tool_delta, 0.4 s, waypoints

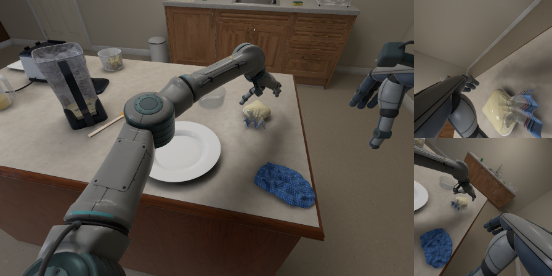R 288 237 309, 0 100 0, 22 0 98, 93, tips 15 -10 122, 21 103 119, 4 105 123, -13 105 119, -28 101 98. L 193 427 679, -13 93 33, -93 0 -36, 93, tips 15 24 115, 21 -118 110, 4 -119 114, -13 -120 110, -29 -114 88. Camera 1419, 0 68 74, 100 0 0

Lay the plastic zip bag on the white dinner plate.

R499500500500500500500 L508491534500500500500t500500500i500501500m500500500r500500500l500500500
